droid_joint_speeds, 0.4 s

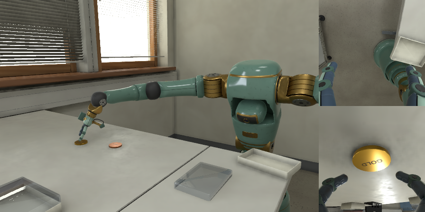R joints 90 67 -79 54 73 -60 -64, 506 -543 23, 41 -30 -86, 59 81 0, 57, tips 0 -34 89, 0 33 90. L joints 135 71 -91 108 -68 116 -48, 347 284 214, 0 0 -100, 0 -100 0, 83, tips 0 50 96, 0 -49 97. Torso joints 194. Camera 1035 255 331, -78 -59 -20, -60 80 -2

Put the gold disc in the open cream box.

[-0.12, -0.03, 0.00, -0.04, 0.02, 0.12, 0.02, 0.41, 0.000, 0.013, -0.002, 0.000, -0.018, -0.002, 0.00, 0.00, 0.00, 0.00, 0.00, 0.00, 0.00, 0.00, 0.000, 0.000, 0.000, 0.000, 0.000, 0.000, 0.000]
